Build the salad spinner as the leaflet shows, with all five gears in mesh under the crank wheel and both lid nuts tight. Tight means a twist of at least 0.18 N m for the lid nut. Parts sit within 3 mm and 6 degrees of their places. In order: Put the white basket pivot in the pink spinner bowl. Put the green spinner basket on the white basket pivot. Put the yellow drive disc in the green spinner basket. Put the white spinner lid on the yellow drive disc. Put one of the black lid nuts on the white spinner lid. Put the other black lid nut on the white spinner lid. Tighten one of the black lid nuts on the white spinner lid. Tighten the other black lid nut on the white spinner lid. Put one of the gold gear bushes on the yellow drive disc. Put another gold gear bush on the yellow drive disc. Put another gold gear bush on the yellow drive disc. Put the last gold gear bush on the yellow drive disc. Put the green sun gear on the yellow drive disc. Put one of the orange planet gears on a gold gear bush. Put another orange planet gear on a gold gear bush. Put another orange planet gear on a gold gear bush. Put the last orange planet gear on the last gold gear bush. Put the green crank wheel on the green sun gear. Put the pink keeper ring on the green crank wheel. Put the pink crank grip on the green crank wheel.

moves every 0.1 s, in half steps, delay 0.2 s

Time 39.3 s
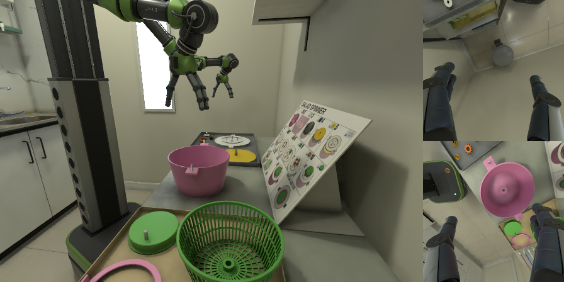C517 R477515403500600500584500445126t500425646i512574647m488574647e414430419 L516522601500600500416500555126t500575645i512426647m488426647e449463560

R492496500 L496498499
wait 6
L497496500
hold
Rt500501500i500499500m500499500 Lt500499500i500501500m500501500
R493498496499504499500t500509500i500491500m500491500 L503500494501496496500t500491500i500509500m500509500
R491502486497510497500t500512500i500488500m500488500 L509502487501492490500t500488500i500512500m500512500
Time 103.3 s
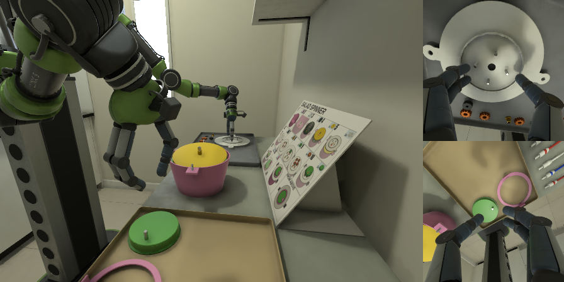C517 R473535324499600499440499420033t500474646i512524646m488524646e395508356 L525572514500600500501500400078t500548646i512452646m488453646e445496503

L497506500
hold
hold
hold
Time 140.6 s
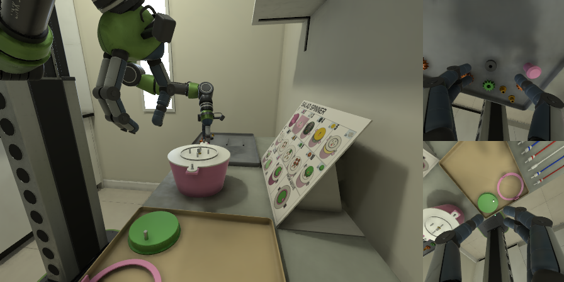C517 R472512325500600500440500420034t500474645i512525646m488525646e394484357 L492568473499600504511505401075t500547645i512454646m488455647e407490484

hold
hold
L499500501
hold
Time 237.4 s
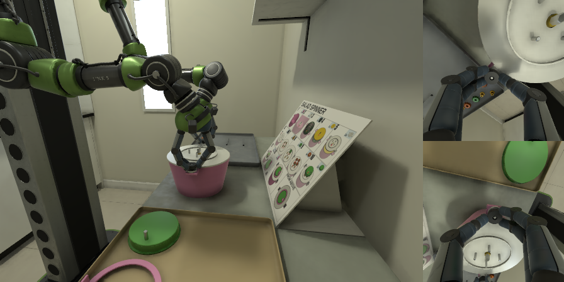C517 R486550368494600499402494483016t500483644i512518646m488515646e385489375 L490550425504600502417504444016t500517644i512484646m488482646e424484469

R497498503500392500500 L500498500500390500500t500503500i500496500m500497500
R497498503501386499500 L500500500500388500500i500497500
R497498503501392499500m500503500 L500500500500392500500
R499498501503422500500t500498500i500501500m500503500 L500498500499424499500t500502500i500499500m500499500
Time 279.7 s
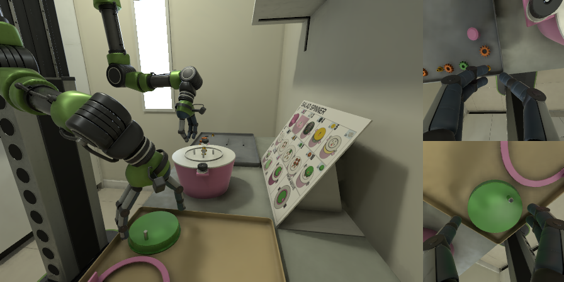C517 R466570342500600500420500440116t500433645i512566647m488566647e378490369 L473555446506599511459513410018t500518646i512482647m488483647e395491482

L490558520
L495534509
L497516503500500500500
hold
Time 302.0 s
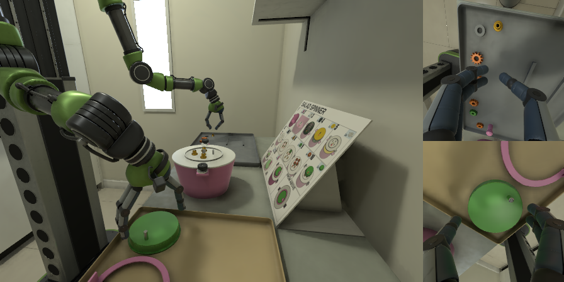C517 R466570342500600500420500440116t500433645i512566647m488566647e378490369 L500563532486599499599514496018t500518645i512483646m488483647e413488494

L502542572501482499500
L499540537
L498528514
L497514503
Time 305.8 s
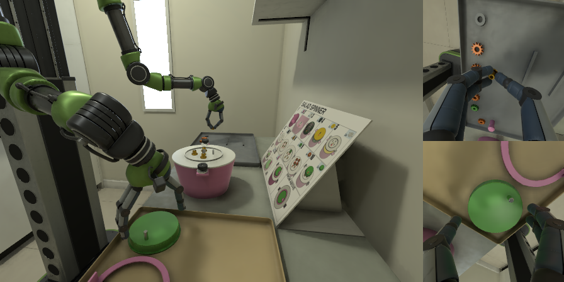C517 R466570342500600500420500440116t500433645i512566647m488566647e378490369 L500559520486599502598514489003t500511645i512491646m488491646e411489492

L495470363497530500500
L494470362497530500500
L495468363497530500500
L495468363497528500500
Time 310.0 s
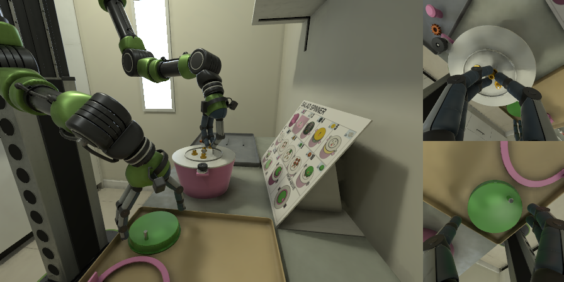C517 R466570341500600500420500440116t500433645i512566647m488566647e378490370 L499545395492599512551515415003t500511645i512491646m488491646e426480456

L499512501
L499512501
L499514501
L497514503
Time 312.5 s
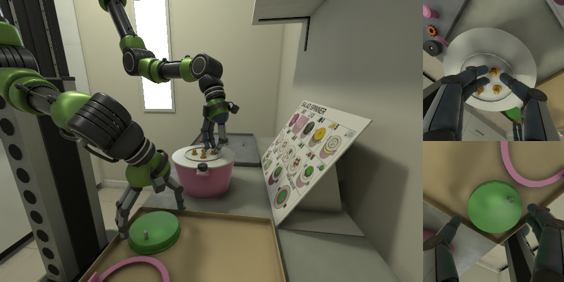C517 R466570341500600500420500440116t500433645i512566647m488566647e378490369 L500547396492599512551515415020t500520646i512483646m488483646e427480456

L463486626494520497500
L461496635494522497500
L460500636494522497500t500499500
L460504636496522499500
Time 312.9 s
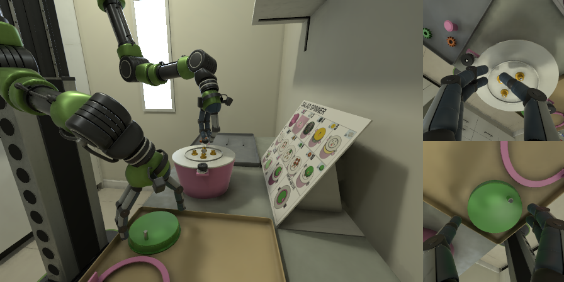C517 R466570342500600500420500440116t500433645i512566647m488566647e378490370 L495543412495599510543511411018t500519646i512483646m488483646e418486466

L459510634496522499500
L461526632496522499500
L462542628496520499500
L463558623496520499500
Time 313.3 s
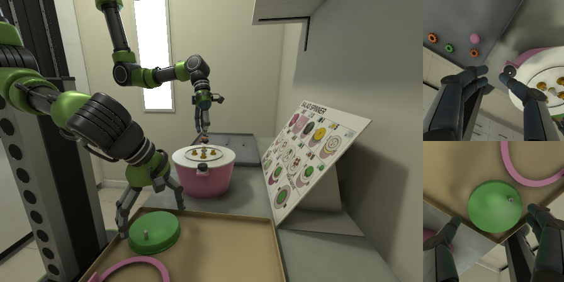C517 R466570342500600500420500440116t500433645i512566647m488566647e378490369 L489544435497600507532508405018t500518646i512483646m488483646e406490478

L463566618496518499500
L464572616496518499500
L466574612496518499500
L469576599496516499500
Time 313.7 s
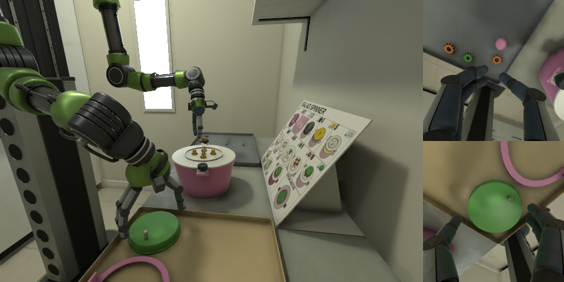C517 R466570342500600500420500440116t500433645i512566647m488566647e378490369 L483553455498600504521504402018t500518646i512483646m488483646e396491483

L475574580497514500500
L483564552
L490550526
L496530510
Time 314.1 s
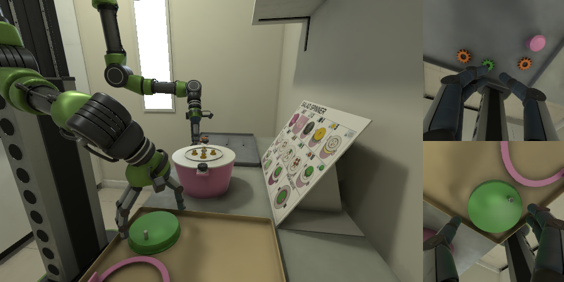C517 R466570342500600500420500440116t500433645i512566647m488566647e378490369 L478566471499600501512502401018t500518646i512483646m488483646e392491484

L497516503501500499500
hold
hold
hold
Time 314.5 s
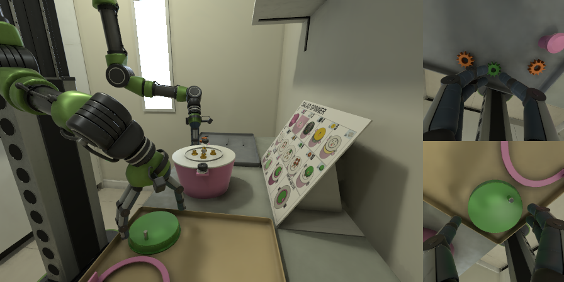C517 R466570342500600500420500440116t500433645i512566647m488566647e378490369 L478571473499600502511502401018t500518646i512483646m488483646e393491484

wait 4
L499498499
hold
hold
hold
Lt500504500i500496500m500495500
L500502500t500509500i500491500m500490500
L499516501t500509500
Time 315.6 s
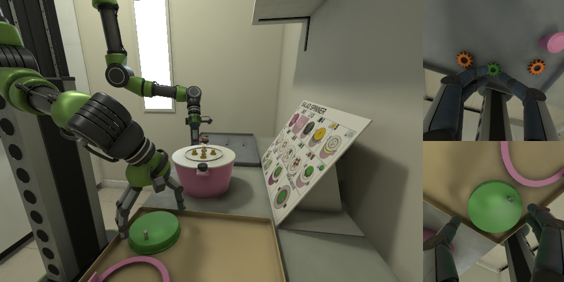C517 R466570342500600500420500440116t500433645i512566647m488566647e378490369 L478571473499600502511502401018t500518646i512483646m488483646e393491484

L497530500
L497534500
L497530500
L497520500
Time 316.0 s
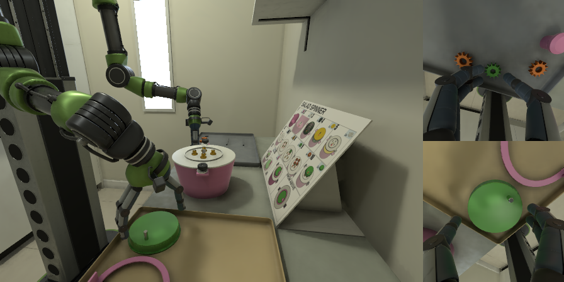C517 R466570342500600500420500440116t500433645i512566647m488566647e378490369 L478574473499600502511502401035t500527646i512475646m488474646e394491484

L497512500
hold
hold
hold
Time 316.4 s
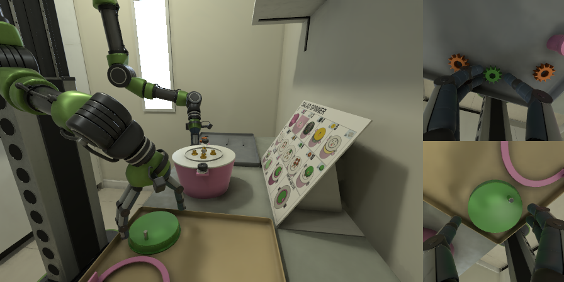C517 R466570342500600500420500440116t500433645i512566647m488566647e378490369 L478578473499600502511502401036t500527645i512474646m488473646e395491484

hold
Lt500496500i500505500m500505500
hold
Lt500496500
Lt500496500i500505500m500505500
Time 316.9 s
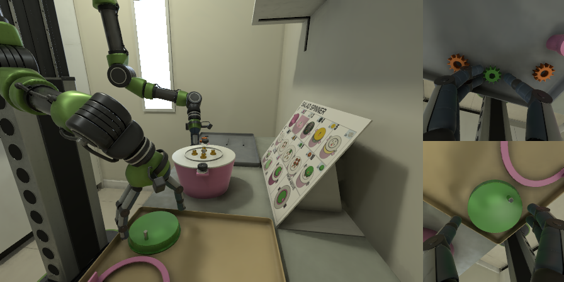C517 R466570342500600500420500440116t500433645i512566647m488566647e378490369 L478578473499600501511502401033t500526645i512476646m488475646e395491484

Lt500496500i500505500m500505500
Lt500496500m500505500
Lt500501500i500502500m500499500
Lt500497499i500502499m500502499
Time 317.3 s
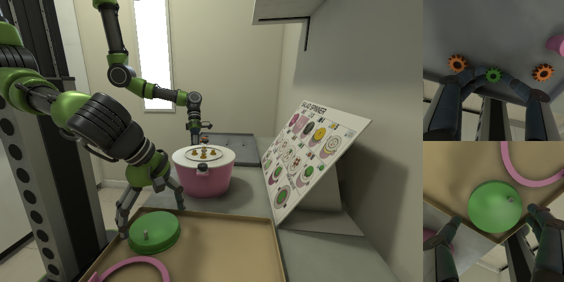C517 R466570342500600500420500440116t500433645i512566647m488566647e378490369 L478578473499600501511502401026t500523646i512480647m488480647e395491484

Lt500493498i500504498m500504498
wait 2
L496498502i500504499
L496482502
L497460500m500504499
L499432489i500505499
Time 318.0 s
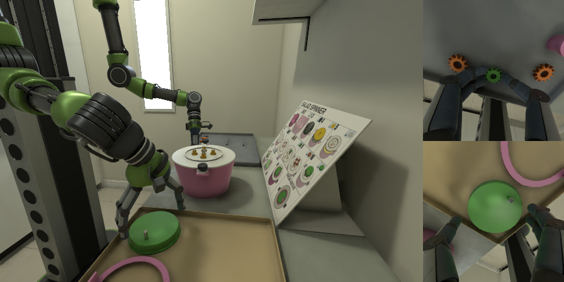C517 R466570342500600500420500440116t500433645i512566647m488566647e378490369 L478578473499600502511502401024t500522645i512481646m488481646e395491484

L502414472500502500500
L506408443
L509412416500504500500
L511416399500506500500
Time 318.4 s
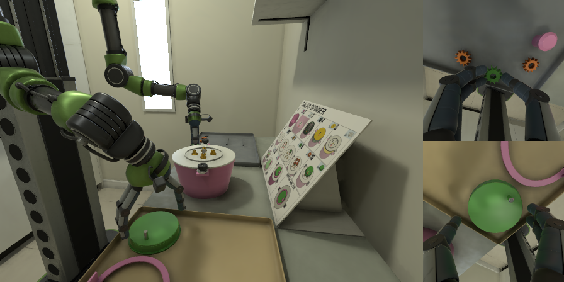C517 R466570342500600500420500440116t500433645i512566647m488566647e378490369 L478567470500600502511502401024t500522645i512481647m488480646e392491484

L512418392
L512420389497506500500
L512424386497506500500
L511438381
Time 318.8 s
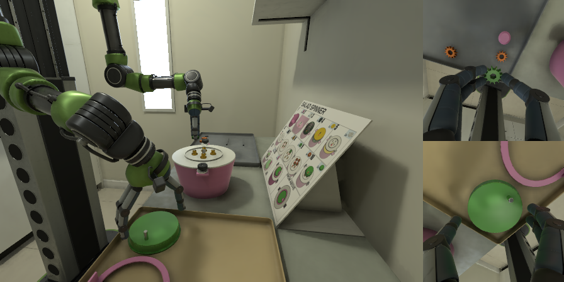C517 R466570342500600500420500440116t500433645i512566647m488566647e378490369 L480553454500600503508503400024t500522645i512481647m488480646e393491484

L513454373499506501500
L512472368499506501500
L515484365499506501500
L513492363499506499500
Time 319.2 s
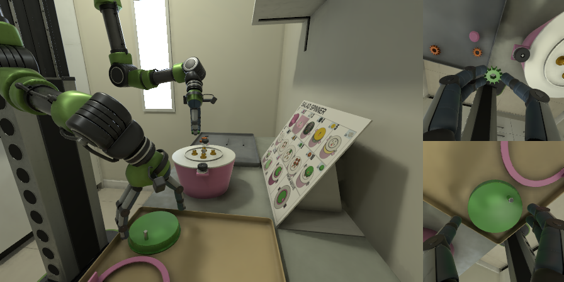C517 R466570342500600500420500440116t500433645i512566647m488566647e378490369 L483543434499600502504502400024t500522645i512481647m488480646e400491481

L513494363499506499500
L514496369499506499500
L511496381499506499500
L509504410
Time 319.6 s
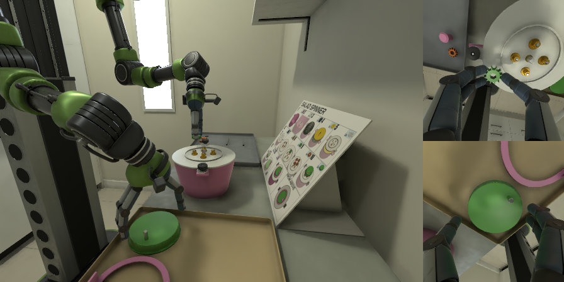C517 R466570342500600500420500440116t500433645i512566647m488566647e378490369 L485542411499600503501503400024t500522645i512481647m488480646e410489473

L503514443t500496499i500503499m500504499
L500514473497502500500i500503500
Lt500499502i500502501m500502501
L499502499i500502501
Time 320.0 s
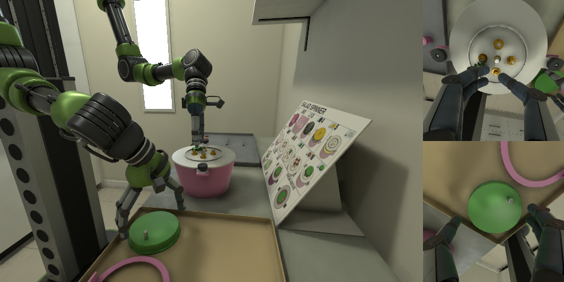C517 R466570341500600500420500440116t500433645i512566647m488566647e378490370 L487543396500600503499503400014t500516644i512486645m488485645e417485464

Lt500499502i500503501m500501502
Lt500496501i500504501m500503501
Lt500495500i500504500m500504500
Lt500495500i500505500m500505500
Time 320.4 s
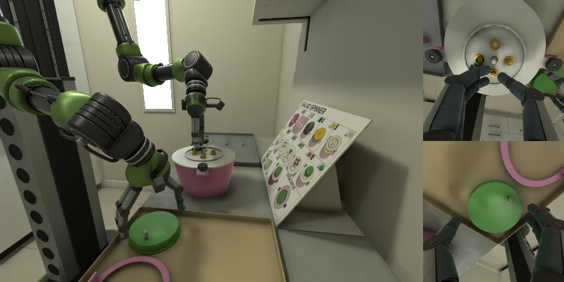C517 R466570342500600500420500440116t500433645i512566647m488566647e378490370 L487544396499600502498502400011t500515646i512488646m488486647e418485464

Lt500494500i500506500m500505500
L497498503500504500500t500508500i500491500m500492500
L496498507500510500500t500517500i500482500m500484500
L496498510500518500500
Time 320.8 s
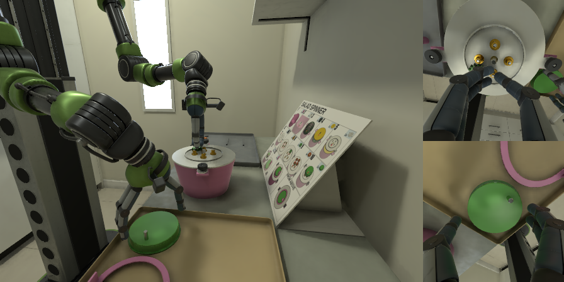C517 R466570341500600500420500440116t500433645i512566647m488566647e378490369 L487544395499600502498502400000t500509646i512493647m488491647e418485464

L495500514500528500500m500489500
L494500519500538500500
L494500522500542500500
L493500523500546500500
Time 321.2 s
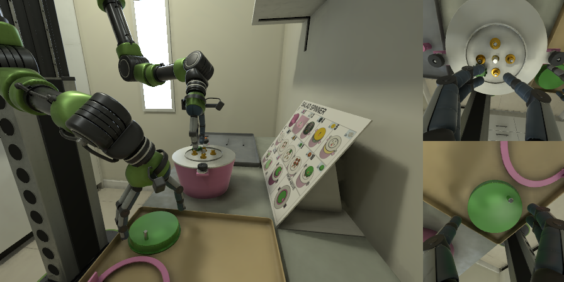C517 R466570342500600500420500440116t500433645i512566647m488566647e378490369 L486544397500600502487502401033t500526646i512476647m488476647e418485464

L493500523500546500500
L493500523500546500500
L493500523500546500500
L494500522500544500500
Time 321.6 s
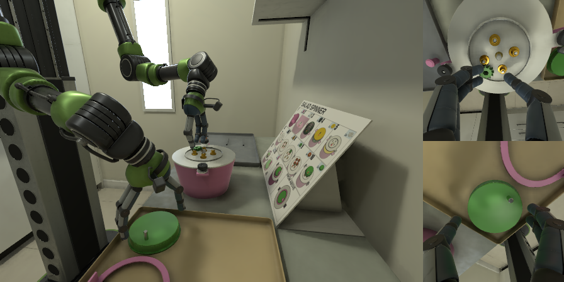C517 R466570342500600500420500440116t500433645i512566647m488566647e378490369 L486544401500600502462502408035t500527646i512475647m488474647e420485464

L492500520500542500500
L494498519500536500500
L495498514500528500500
L496498510501518499500
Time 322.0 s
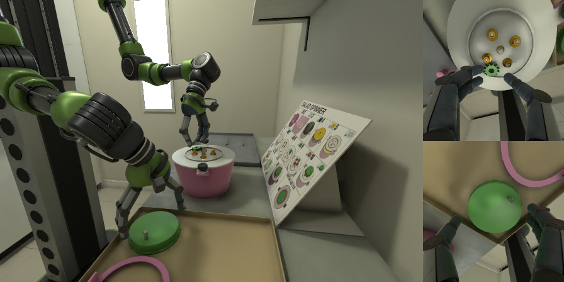C517 R466570342500600500420500440116t500433645i512566647m488566647e378490369 L485545404501600502440502420035t500527646i512475647m488474647e422484464

L497498506501510499500
L499498504500506500500
hold
hold
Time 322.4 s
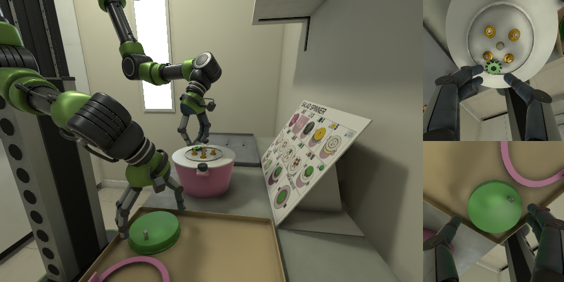C517 R466570342500600500420500440116t500433645i512566647m488566647e378490369 L484544405502600502432503427035t500527646i512475647m488474647e422484464

L497500503
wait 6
L497498503m500494501
hold
hold
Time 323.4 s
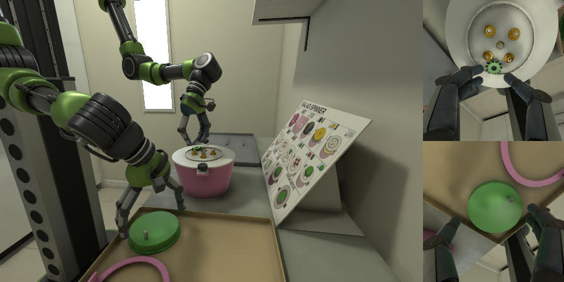C517 R466570342500600500420500440116t500433645i512566647m488566647e378490369 L484545405501600501431502428035t500527646i512475647m488474647e423484464

Lm500495501
Lm500495500
hold
Lm500496500
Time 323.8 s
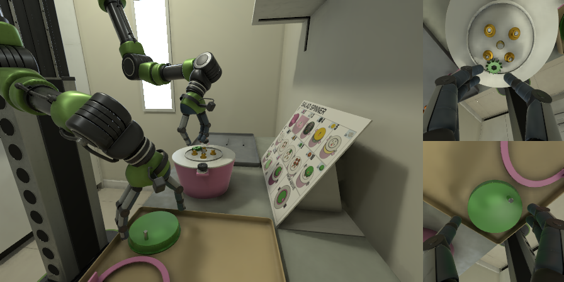C517 R466570342500600500420500440116t500433645i512566647m488566647e378490369 L484544406501600501431502428038t500527646i512475647m488468648e422484464

Lm500496500
Lm500496500
Lm500496500
hold
Lm500497500
Lm500497500
Lm500497499
L499504501m500497499
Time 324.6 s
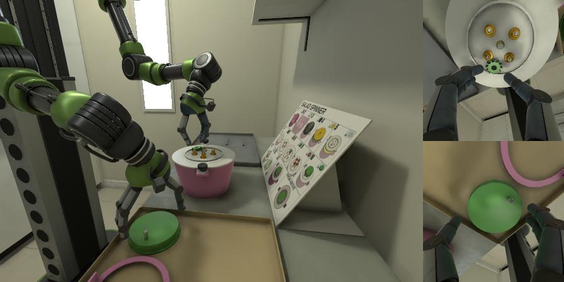C517 R466570342500600500420500440116t500433645i512566647m488566647e378490369 L484544406501600501431502428043t500527646i512475647m488459648e422484464

L499514501m500497499
L499522501m500496500
L499524501m500497500
L499522501
L499516501
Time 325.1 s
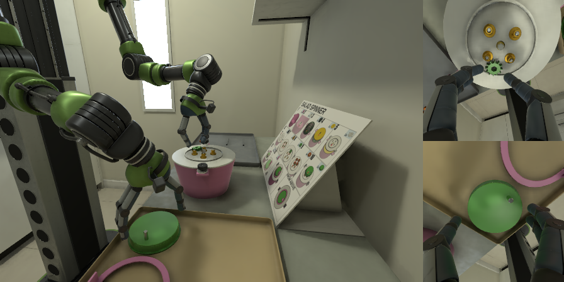C517 R466570342500600500420500440116t500433645i512566647m488566647e378490369 L484546406501600501431502428044t500527646i512475647m488456647e423484464

L499512501
hold
hold
hold
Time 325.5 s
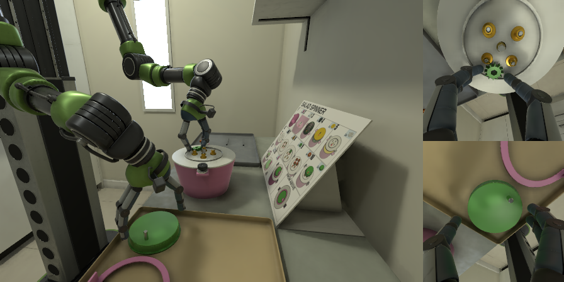C517 R466570342500600500420500440116t500433645i512566647m488566647e378490369 L484550406501600501431502428045t500527646i512475647m488454647e423483464

L497500503
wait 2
Lt500496500i500502500
Lt500498501i500502501
hold
Li500503501
Li500504500
Li500504499
Li500505499
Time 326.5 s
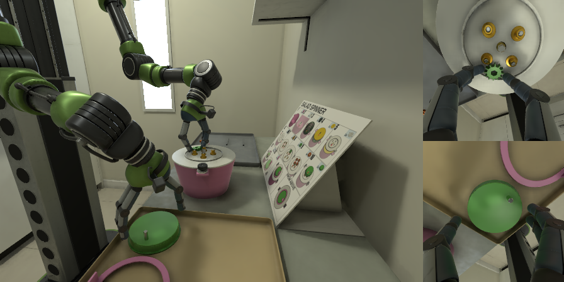C517 R466570342500600500420500440116t500433645i512566647m488566647e378490369 L484550406501600501431502428042t500525646i512477648m488454647e423483464

Li500505499
Li500505499
hold
hold
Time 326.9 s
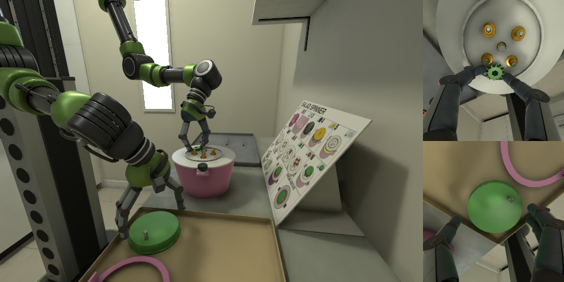C517 R466570342500600500420500440116t500433645i512566647m488566647e378490369 L484550406501600501431502428041t500525647i512480648m488454647e423483464

hold
L499500501
L499496501
L499494501
L497492500i500503499
L497490500t500498500
L499488501
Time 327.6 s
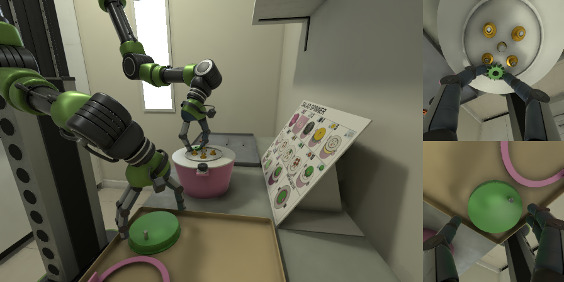C517 R466570342500600500420500440116t500433645i512566647m488566647e378490369 L484549406501600501431502428041t500526647i512481647m488454647e423483464

L499488501
Lt500498500
L499494501
hold
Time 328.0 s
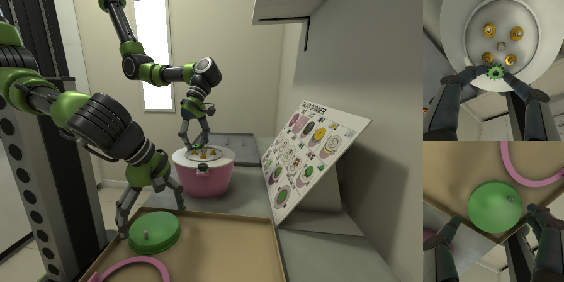C517 R466570342500600500420500440116t500433645i512566647m488566647e378490370 L484548406501600501431502428041t500526647i512481647m488454647e423483464

hold
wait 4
L499488501500502503500
L500480500500502508500
L508478491499502513500
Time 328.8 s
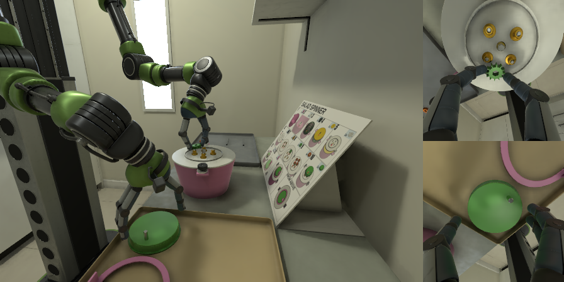C517 R466570342500600500420500440116t500433645i512566647m488566647e378490369 L484547406501600501431502428041t500526647i512481647m488454647e423483464

L516484482499502516500
L524488473498502514500
L528494469498500514500
L528498469499500513500
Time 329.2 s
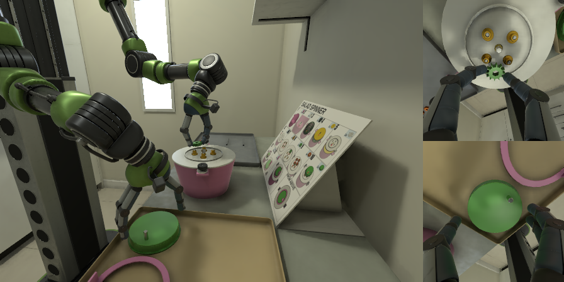C517 R466570342500600500420500440116t500433645i512566647m488566647e378490369 L486545404494600501430497429041t500526647i512481647m488454647e427481462

L524500473499500510500
L516498482499500507500
L508498491
hold
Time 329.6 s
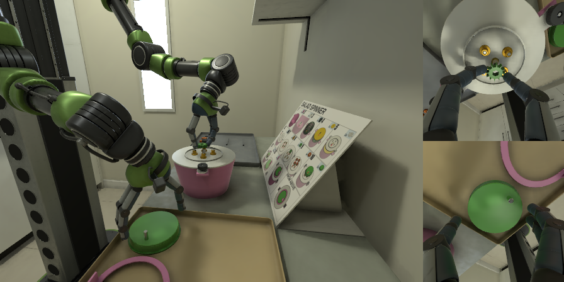C517 R466570341500600500420500440116t500433645i512566647m488566647e378490370 L491545399487599501430492429041t500526647i512481647m488454647e437475456

hold
hold
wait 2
L499500501
L499506501
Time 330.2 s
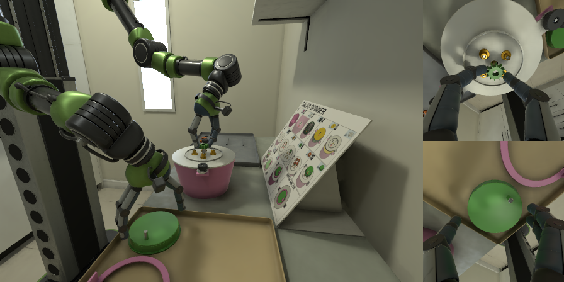C517 R466570342500600500420500440116t500433645i512566647m488566647e378490370 L491544398486599500430490429041t500526647i512481647m488454647e439473454

L499510501
L497510500
L497508500
L499508501
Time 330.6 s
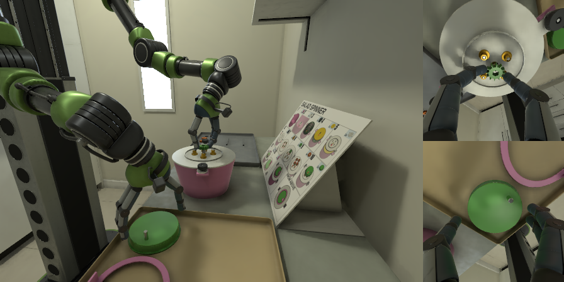C517 R466570342500600500420500440116t500433645i512566647m488566647e378490370 L491546398486599500431490429041t500526647i512481647m488454647e439472454

L499508501500496500500
L499508501500490500500
L497506503500486500500
L497504503500486500500
